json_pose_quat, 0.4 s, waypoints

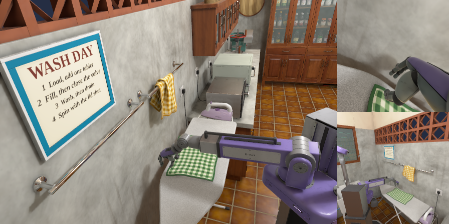R 508 -494 947, 4 -4 -100, 70 -71 6, 40, tips 15 20 122, 24 75 123, 6 76 123, -8 31 78, -18 32 70. Camera 845 493 1879, -32 -82 -48, -91 41 -9
{"arm": {"position": [0.508, -0.494, 0.947], "rotation": [0.027, 0.924, 0.380, 0.010], "gripper": 0.040, "thumb": [0.015, 0.020, 0.122], "index": [0.024, 0.075, 0.123], "middle": [0.006, 0.076, 0.123], "ring": [-0.008, 0.031, 0.078], "little": [-0.018, 0.032, 0.070]}}

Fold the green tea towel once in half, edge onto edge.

{"arm": {"position": [0.508, -0.497, 0.900], "rotation": [0.026, 0.924, 0.381, 0.012], "gripper": 0.039, "ring": [-0.008, 0.031, 0.077]}}
